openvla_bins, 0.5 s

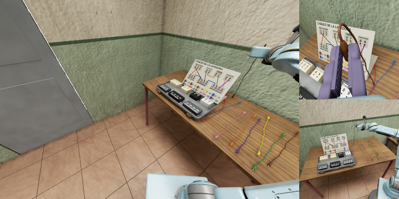R 553 -231 480, 37 -50 79, 93 24 -28, 9. Base. Camera 621, 0 -76 -65

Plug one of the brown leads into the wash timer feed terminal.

128 128 128 128 128 128 1 128 128 128
